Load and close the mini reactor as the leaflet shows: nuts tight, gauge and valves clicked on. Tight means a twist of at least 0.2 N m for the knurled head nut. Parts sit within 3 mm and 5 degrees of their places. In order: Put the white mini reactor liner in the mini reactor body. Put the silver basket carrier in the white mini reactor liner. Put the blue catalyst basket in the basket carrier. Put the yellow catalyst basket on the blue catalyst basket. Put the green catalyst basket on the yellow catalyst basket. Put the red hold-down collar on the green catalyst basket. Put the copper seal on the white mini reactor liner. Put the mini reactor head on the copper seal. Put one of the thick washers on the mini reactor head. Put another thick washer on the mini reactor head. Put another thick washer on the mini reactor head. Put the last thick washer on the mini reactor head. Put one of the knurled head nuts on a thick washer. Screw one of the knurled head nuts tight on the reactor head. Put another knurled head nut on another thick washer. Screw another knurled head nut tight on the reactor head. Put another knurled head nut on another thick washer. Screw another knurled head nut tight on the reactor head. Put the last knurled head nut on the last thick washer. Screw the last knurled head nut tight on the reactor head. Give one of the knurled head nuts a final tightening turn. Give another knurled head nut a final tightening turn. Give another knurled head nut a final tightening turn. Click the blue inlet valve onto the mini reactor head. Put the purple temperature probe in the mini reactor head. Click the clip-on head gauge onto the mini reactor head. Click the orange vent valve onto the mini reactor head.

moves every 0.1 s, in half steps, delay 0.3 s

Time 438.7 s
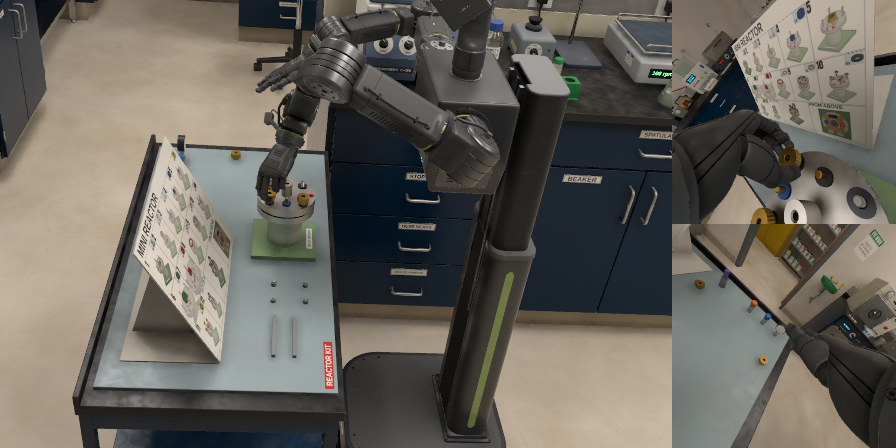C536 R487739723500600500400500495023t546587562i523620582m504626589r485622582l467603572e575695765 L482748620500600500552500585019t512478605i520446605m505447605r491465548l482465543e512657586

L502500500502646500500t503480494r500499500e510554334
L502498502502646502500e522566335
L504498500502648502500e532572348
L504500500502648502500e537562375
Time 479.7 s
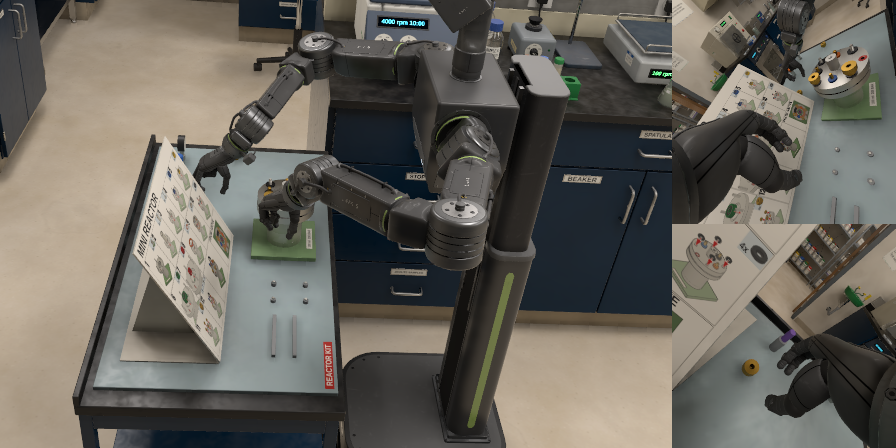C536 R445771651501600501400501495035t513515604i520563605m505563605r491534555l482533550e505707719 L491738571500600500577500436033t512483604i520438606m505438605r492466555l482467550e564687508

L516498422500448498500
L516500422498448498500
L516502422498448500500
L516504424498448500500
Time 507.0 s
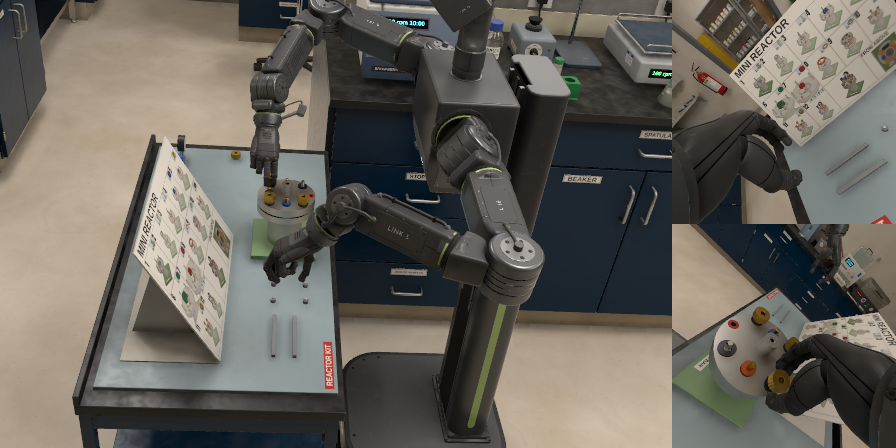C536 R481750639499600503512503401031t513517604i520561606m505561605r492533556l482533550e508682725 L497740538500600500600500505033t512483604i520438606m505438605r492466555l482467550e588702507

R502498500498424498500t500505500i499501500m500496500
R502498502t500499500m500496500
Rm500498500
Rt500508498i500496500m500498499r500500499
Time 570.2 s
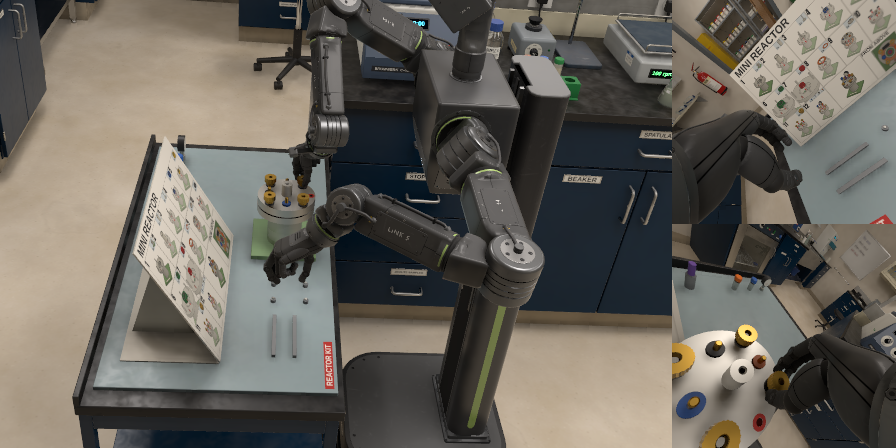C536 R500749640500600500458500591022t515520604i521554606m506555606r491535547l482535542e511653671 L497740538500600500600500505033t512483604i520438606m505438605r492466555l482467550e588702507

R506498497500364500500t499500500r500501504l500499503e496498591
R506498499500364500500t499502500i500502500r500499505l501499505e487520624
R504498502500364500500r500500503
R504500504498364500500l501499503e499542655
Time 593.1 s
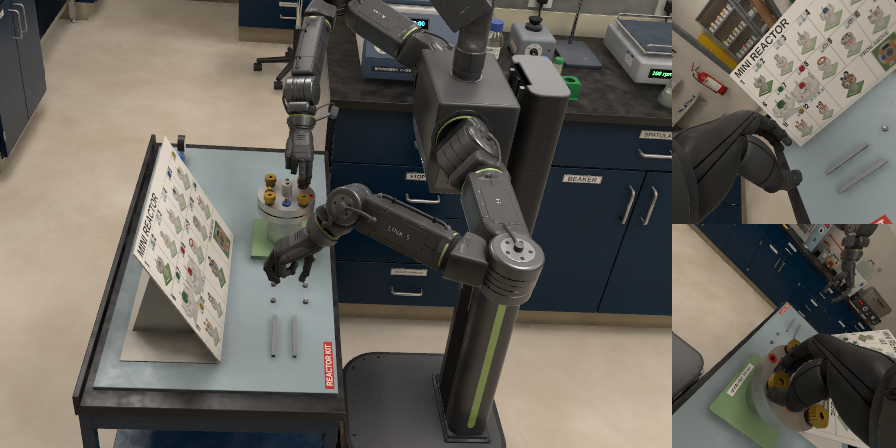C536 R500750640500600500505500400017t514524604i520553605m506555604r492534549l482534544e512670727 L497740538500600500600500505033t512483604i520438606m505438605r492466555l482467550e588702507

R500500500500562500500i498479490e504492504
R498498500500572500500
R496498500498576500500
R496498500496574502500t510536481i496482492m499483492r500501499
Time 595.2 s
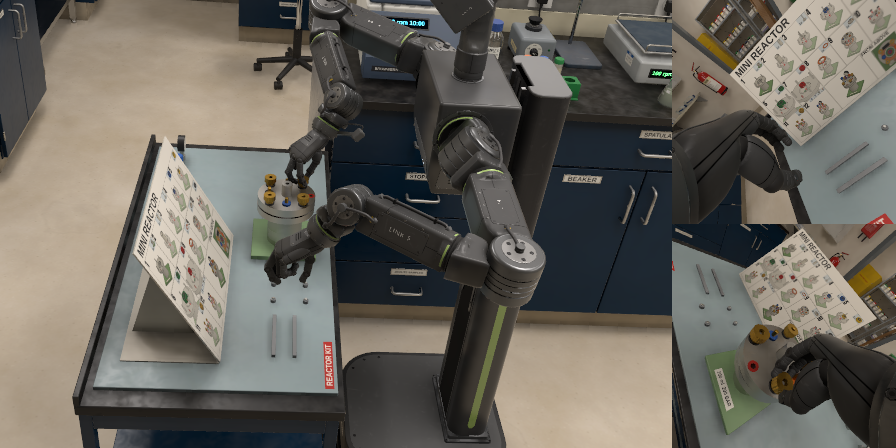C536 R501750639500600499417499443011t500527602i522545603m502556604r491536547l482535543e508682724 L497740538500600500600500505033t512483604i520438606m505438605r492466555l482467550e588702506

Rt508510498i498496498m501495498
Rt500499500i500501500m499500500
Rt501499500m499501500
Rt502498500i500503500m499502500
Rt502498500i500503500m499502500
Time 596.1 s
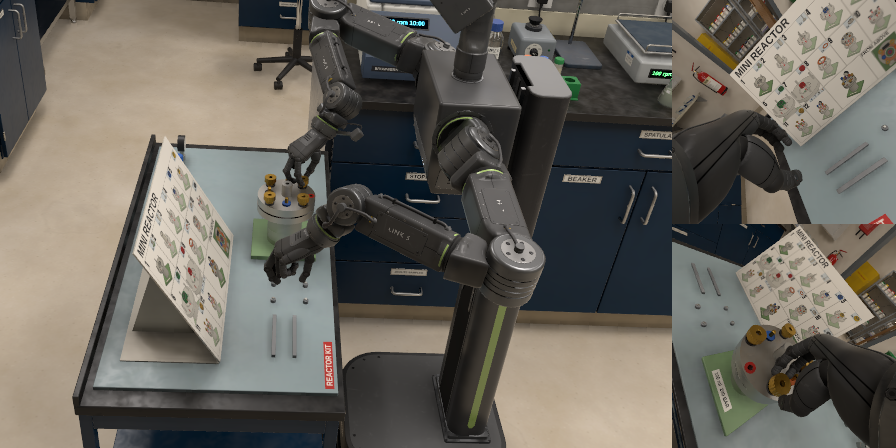C536 R500750639500600500416499445019t499523602i523549604m502559604r491536547l482535543e507681724 L497740538500600500600500505033t512483604i520438606m505438605r492466555l482467550e588702506

R504498502t505500501i498501500m502498500
Rm501497500r500500502l501500501
Ri500499500m501497500l501500501
Rr500500502l500500501
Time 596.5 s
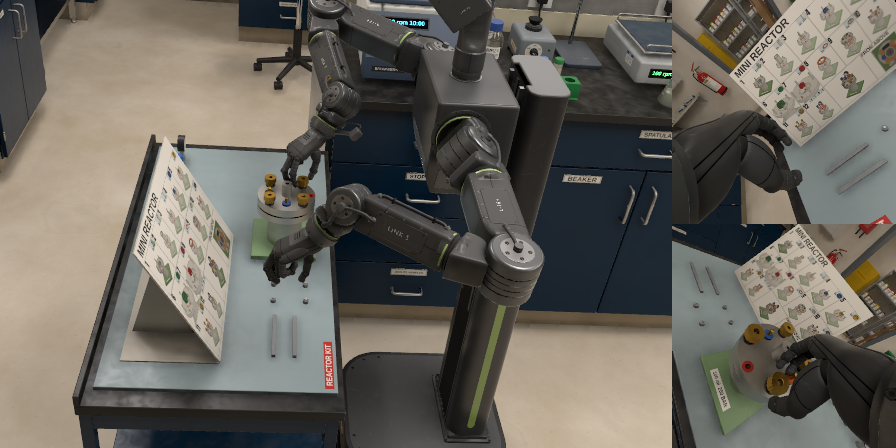C536 R499750640500600500416500445036t509516604i521563605m504566605r491534551l482533546e507681724 L497740538500600500600500505033t512483604i520438606m505438605r492466555l482467550e588702507

Rr500500502l500500501
Rl500500501
Rr500500501l500500501
Rr500500501l500500501
Rl501500501
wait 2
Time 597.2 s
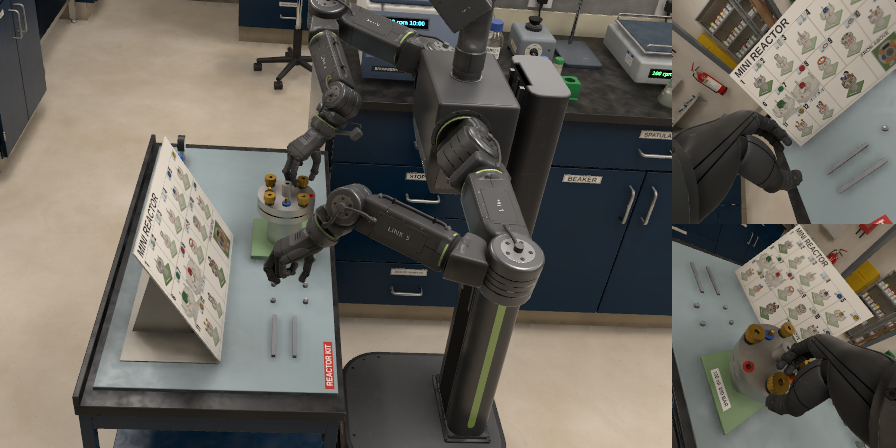C536 R500750640500600500416500445034t512516605i520562605m505563605r492534555l482533549e507681724 L497740538500600500600500505033t512483604i520438606m505438605r492466555l482467550e588702507

R502476502500498500500
R500454498500494500500i500501500m500501500
R491434491500480500500e519448510
R484432482500466500500
R472438469500456500500
R461452460500452500500
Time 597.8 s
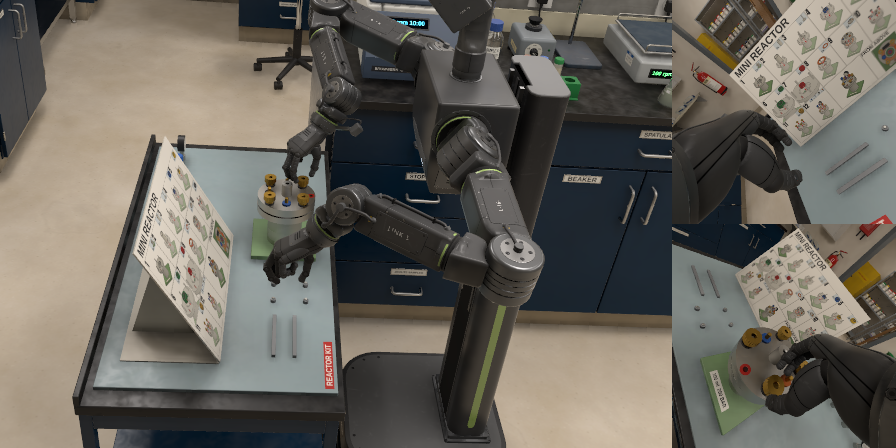C536 R499746640500600500417500444034t512516605i520562605m505563605r492534556l482533550e508679725 L497740538500600500600500505033t512483604i520438606m505438605r492466555l482467550e588702507

R454474451500450500500
R450496447498450500500
R450516445498450502500
R450528447498450502500
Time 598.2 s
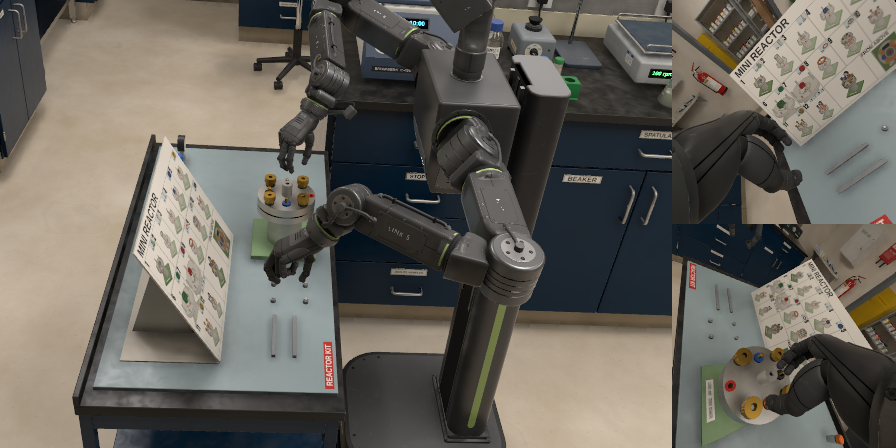C536 R495737634500600501433501426035t512516605i520563605m505563605r492534556l482533550e510671725 L497740538500600500600500505033t512483604i520438606m505438605r492466555l482467550e588702507

R454530451498452500500
R459526456498458500500e473526453
R472518469498470500500
R486510483498484502500
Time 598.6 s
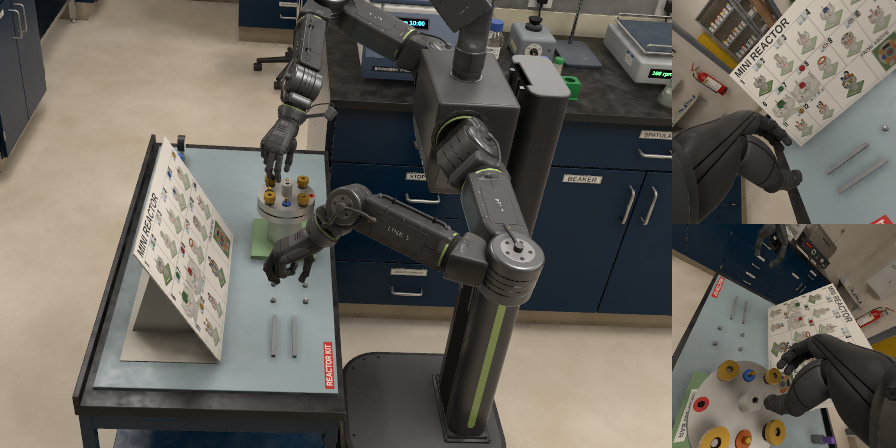C536 R487739625500600501456501410035t512516605i520563605m505563605r492534556l482533550e507672719 L497740538500600500600500505033t512483604i520438606m505438605r492466555l482467550e588702507

hold
hold
hold
hold
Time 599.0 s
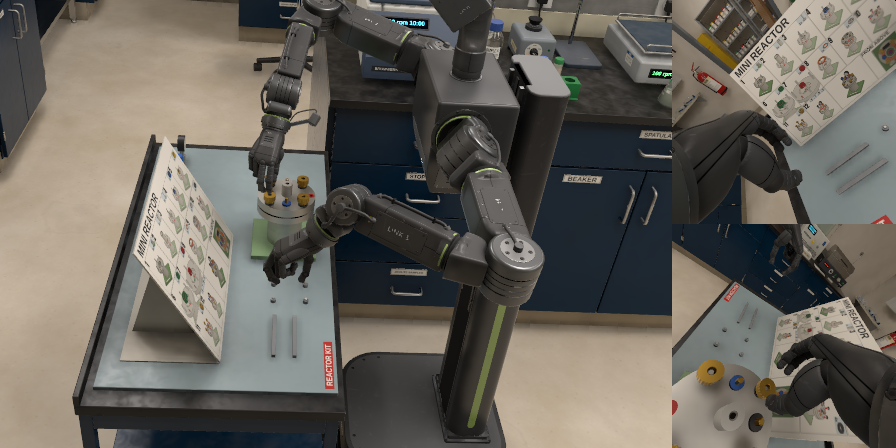C536 R482742620500600500470500404035t512516605i520563605m505563605r492534556l482533550e503676713 L497740538500600500600500505033t512483604i520438606m505438605r492466555l482467550e588702507

hold
R504508502
R506520501
R506530501
R504534502t501503500i500498500m500497500
R502532502500500500500t501505500i500496500m500495500
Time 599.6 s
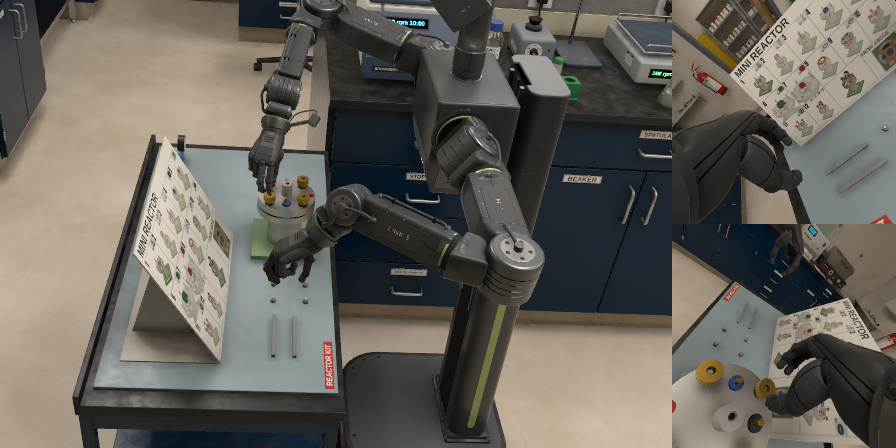C536 R482742620500600500471500404035t512516605i520563605m505563605r492534556l482533550e503676713 L497740538500600500600500505033t512483604i520438606m505438605r492466555l482467550e588702507

R502528504i500496500m500495500
R502518504t500505500i500496500m500495500
Rt500499500i500496500m500495500
Ri500496500m500495500
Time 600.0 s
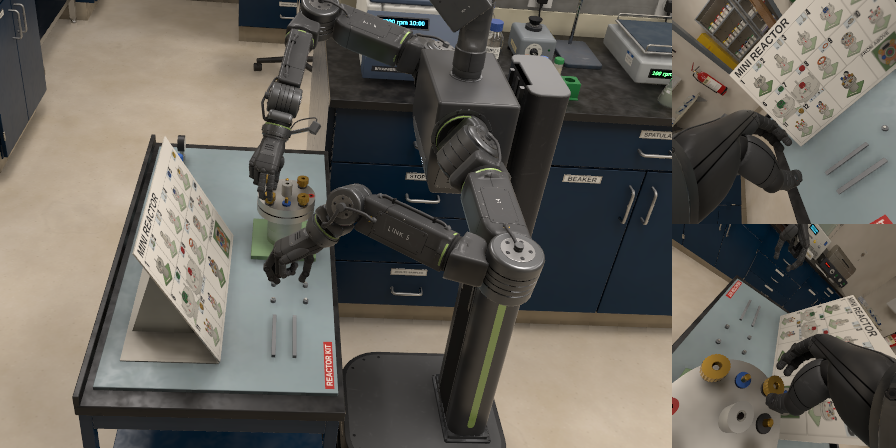C536 R482747620500600500471500404030t512518605i520561605m505561605r492534556l482533550e502679712 L497740538500600500600500505033t512483604i520438606m505438605r492466555l482467550e588702507

Ri500496500m500499500
R502500502i500496500
Ri500496500
Rt500501500i500499500m500499500
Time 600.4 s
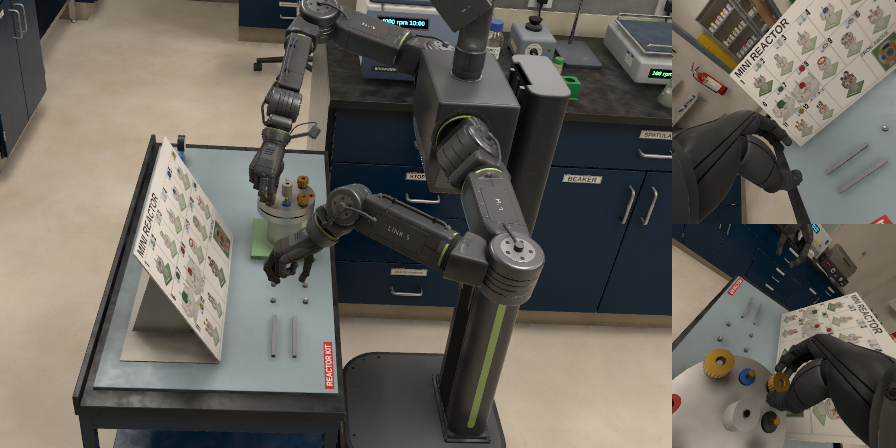C536 R482749620500600500471500404024t513519605i520556605m505556606r492534556l482533550e502680712 L497740538500600500600500505033t512483604i520438606m505438605r492466555l482467550e588702507

Rt501512498i499495499m500494498r500500499
Rt502523493i498490496m499489495r500500497l500500498
Rt503529488i498486494m499485493
Rt502524491i498488495m500488494
Rt500518494i498491497m500490496r500500498l501500498
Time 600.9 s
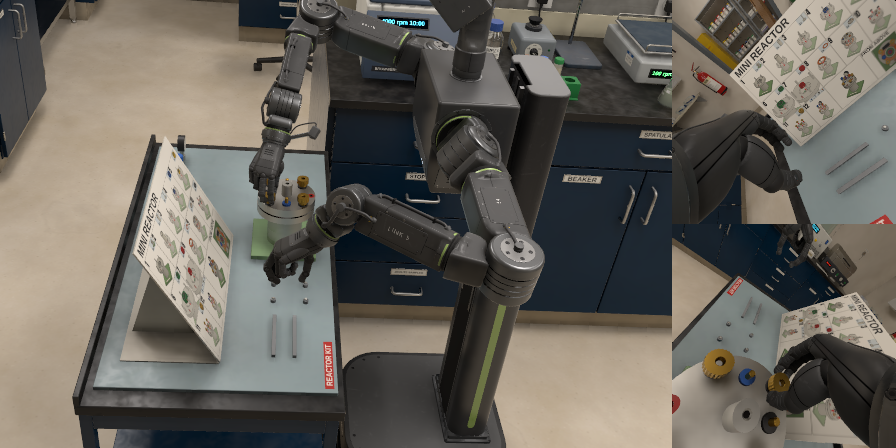C536 R482750620500600500471500404020t513521604i520553605m505555605r492534555l482533549e502680712 L497740538500600500600500505033t512483604i520438606m505438605r492466555l482467550e588702507

R502498502500512500500r500500498
R502498502502534500500t500521493i498489497m499489496r500500498l501500498
R502498502502556500500t500518494i499491497m500490496r500500498l500500498e498488486
R500498502500568500500r500500498
R498498502498574502500t503519494i499491497r500500498l500501498
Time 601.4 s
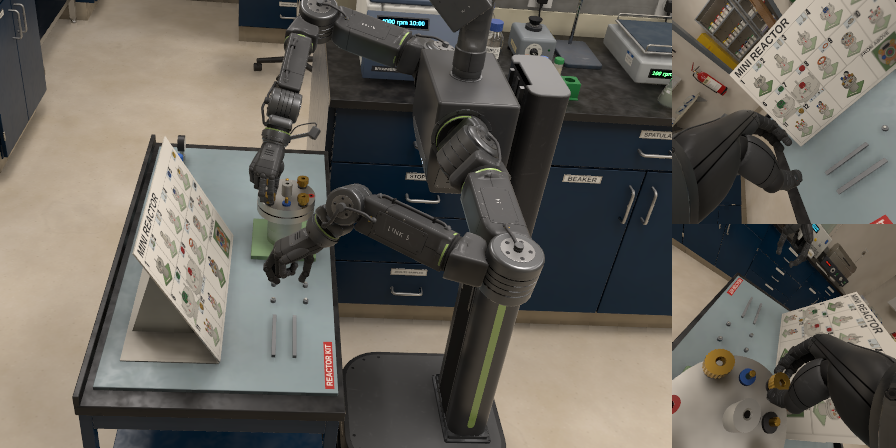C536 R482750620500600500470500405018t514522604i520552605m505554605r492534552l483533546e502680712 L497740538500600500600500505033t512483604i520438606m505438605r492466555l482467550e588702507

R498498502498576502500t504518494i498492497r500501498
R498498504498566502500t506519494m499487495
Rt508521493i498492497m499485494l500501499
Rt509524491i498490496m498484493r500501499
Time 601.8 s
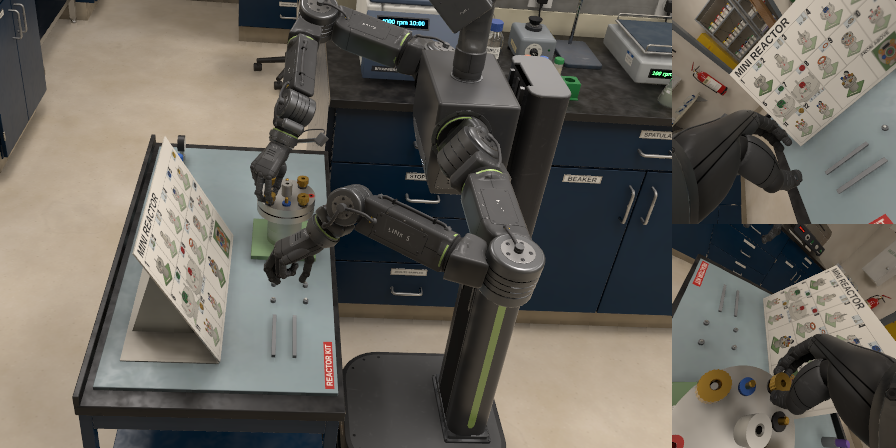C536 R483750620501600501441501419017t509523604i520551605m506555605r492533549l482533544e502679710 L497740538500600500600500505033t512483604i520438606m505438605r492466555l482467550e588702507

Rt510526490m498483492
R499498506500504500500t511526490
Rr499501499
hold
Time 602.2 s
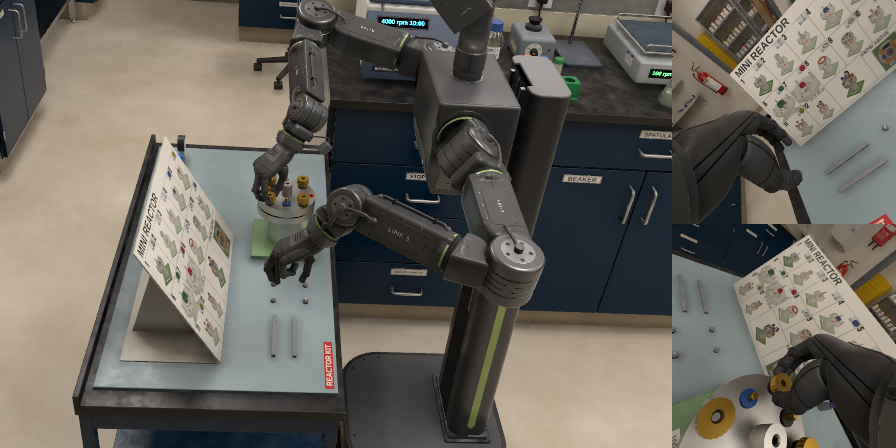C536 R483750620500600500421500438017t508523603i520550604m507556605r492535548l482535543e500681707 L497740538500600500600500505033t512483604i520438606m505438605r492466555l482467550e588702506

R498498504500506500500t512530486i497488495m497480490
R498498504500524500500t513534483i497486494m497478489e496494482
R499498506500548500500t513535482i497485493
R499498506500564500500e491492453
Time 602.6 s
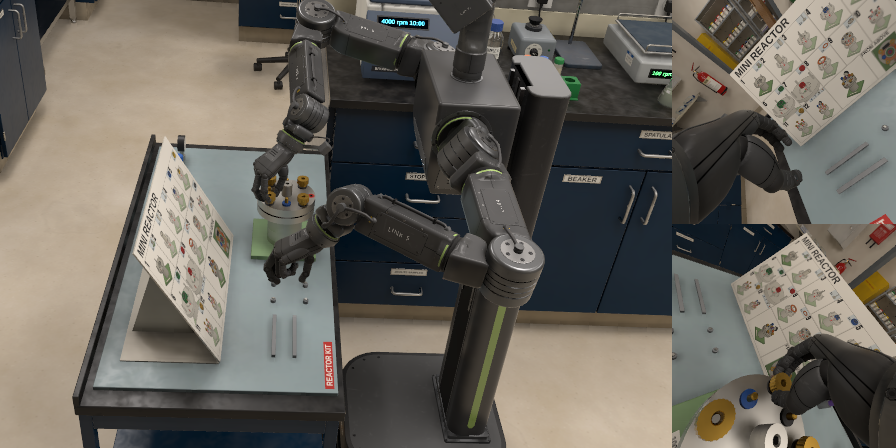C536 R483750620500600500420500439016t508524603i520550604m507556605r491536547l482535543e500682707 L497740538500600500600500505033t512483604i520438606m505438605r492466555l482467550e588702506

R498498504500570500500m498477488e493476438
R498498504500554500500
Rt514535481m497476487
hold
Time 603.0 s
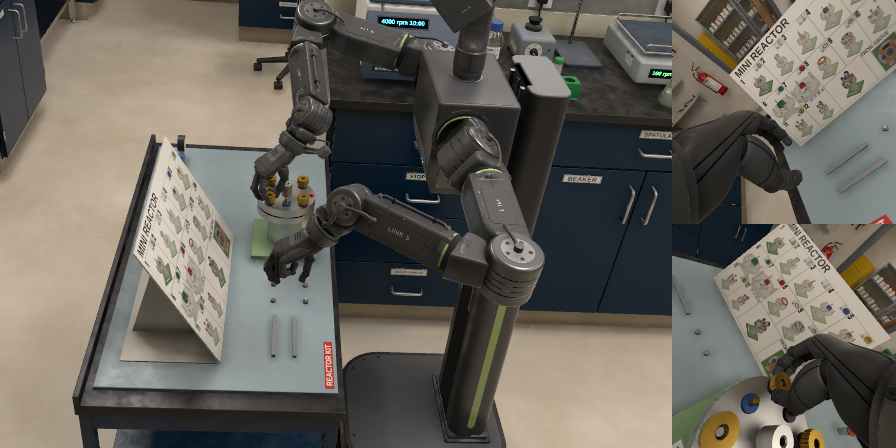C536 R482750620500600500411500455016t509524603i522549604m507556606r491536547l482535543e500681703 L497740538500600500600500505033t512483604i520438606m505438605r492466555l482467550e588702507

Rt517536481i496488495
Rt517536481i495487494m500478488
hold
Rt516535481i495484493m501479489
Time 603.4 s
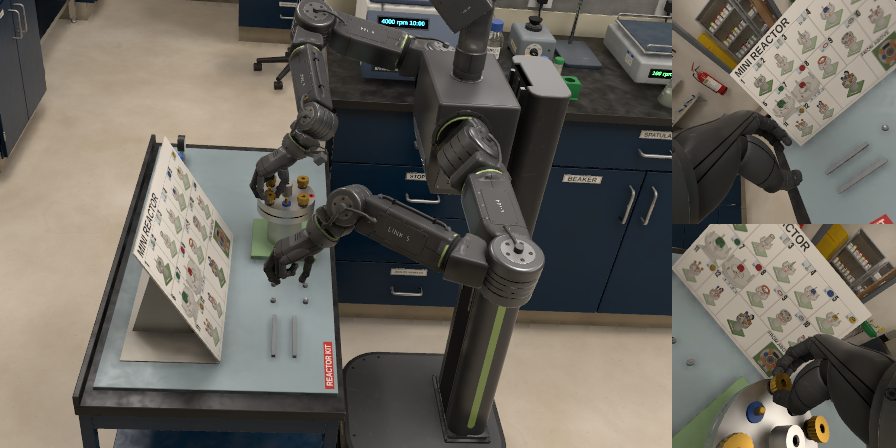C536 R482750620500600500403500476015t507524603i522548604m504555605r491536547l482535543e499679697 L497740538500600500600500505033t512483604i520438606m505438605r492466555l482467550e588702507

R501498506502514500500e502482480
R501498506500536498500e505466453
R501498506500546500500e506460445
hold
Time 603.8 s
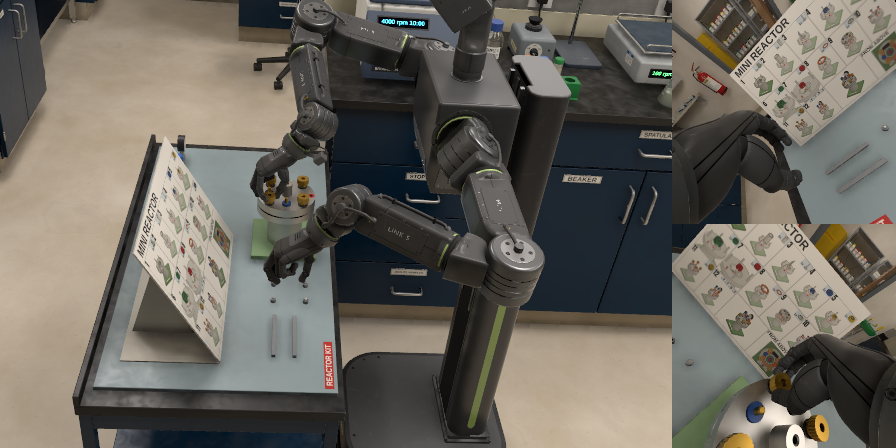C536 R482750620499600500403499477016t509524603i520550605m504555605r491536547l482535543e499678697 L497740538500600500600500505033t512483604i520438606m505438605r492466555l482467550e588702507

R501498508502522500500
hold
Rt495520489i498482492m500478490
Rt493507498m500482491
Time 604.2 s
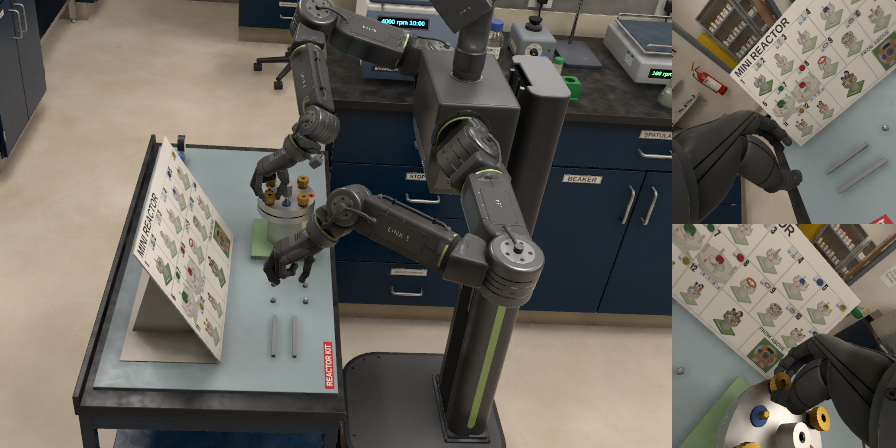C536 R482750619499600499400499494017t510524604i519551605m504555605r491536547l482535543e500674691 L497740538500600500600500505033t512483604i520438606m505438605r492466555l482467550e588702507

R517496504i498483492
Rt491509496i495481492m498482490
Rt491510495m498481490
R514500500500498498500t491511494
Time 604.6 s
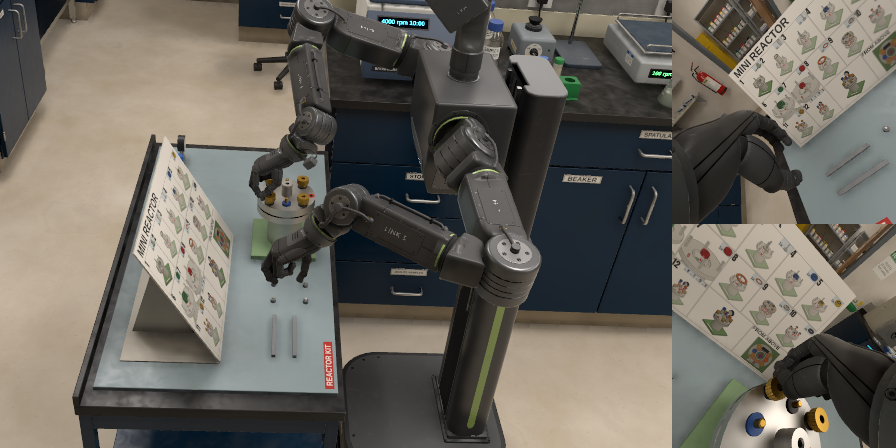C536 R480750620499600500400499499000t527550593i520547604m506548604r491536547l482535543e500673690 L496740538500600500600500505033t512483604i520438606m505438605r492466555l482467550e588702507

R516500502t493511494i495481491
Rt491502499i497489494m499489493r500500501l500500501
Rt487482508i499504499m500504499r500499505l500499503
Rt488466510i501515499m500514500l501498506
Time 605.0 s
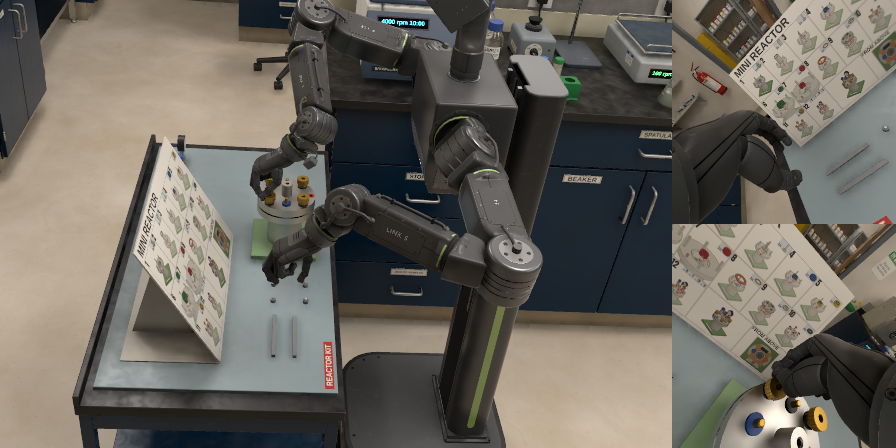C536 R480749620499600500400499499000t528550594i521547605m505547605r491536547l482535543e500673690 L496740538500600500600500505033t512483604i520438606m505438605r492466555l482467550e589703507

Rt488466510i500516500m501514500r500499506l500499504
Rt486464508m501512500
Rt484463506i499504500m500504500r500499503l500500501
Rt482461505l501499502
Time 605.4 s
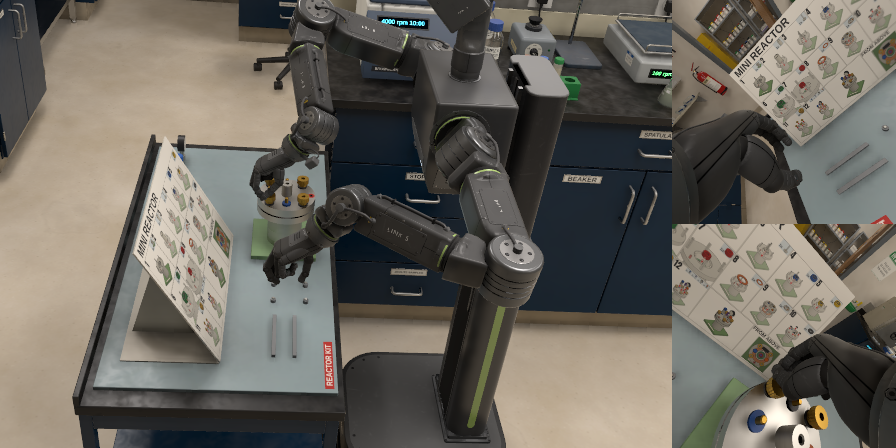C536 R481749620499600500400499499000t525546596i520553605m505553605r491535551l482533546e500673689 L497740538500600500600500505033t512483604i520438606m505438605r492466555l482467550e589703507

Rt482468500i500499500m500498500
Rt497497500l500500501
Rt498500500
Rt499502500
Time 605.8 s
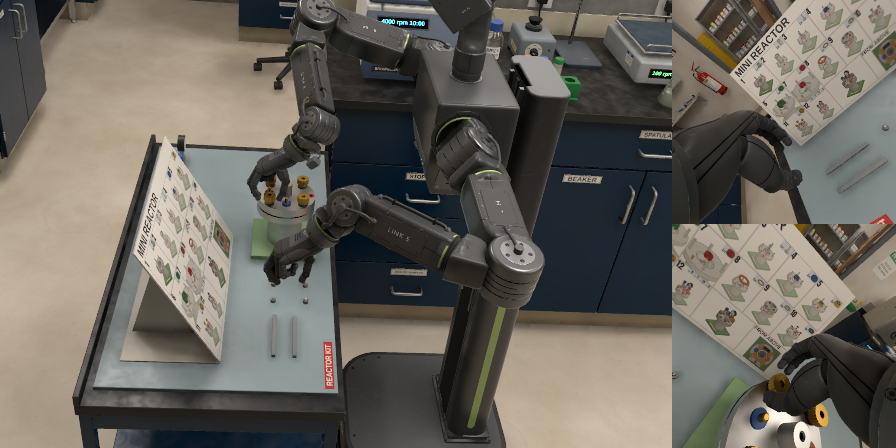C536 R482749620499600500400499499039t513512604i519564605m505563605r491534555l482533549e500673690 L497740538500600500600500505033t512483604i520438606m505438605r492466555l482467550e588702507

Rt500503500i501499500
hold
Rt501502500
Rt502503500
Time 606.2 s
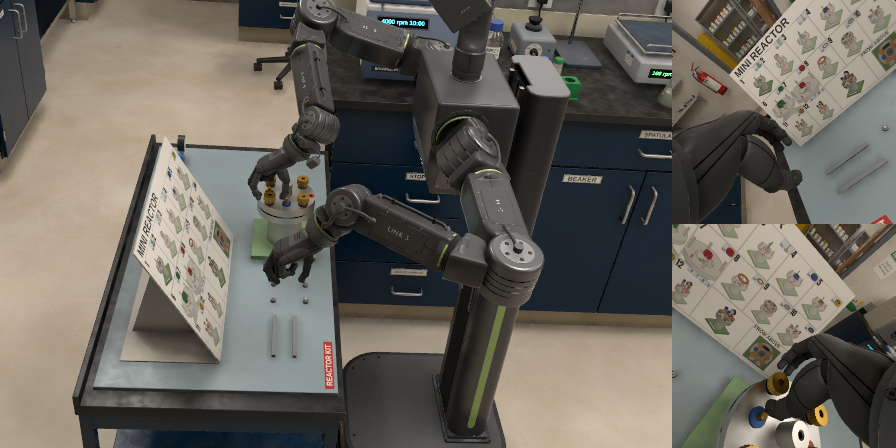C536 R482749620500600500400500499038t510512604i519563605m505562605r491533555l482533550e500673690 L497740538500600500600500505033t512483604i520438606m505438605r492466555l482467550e588702507

hold
hold
hold
hold
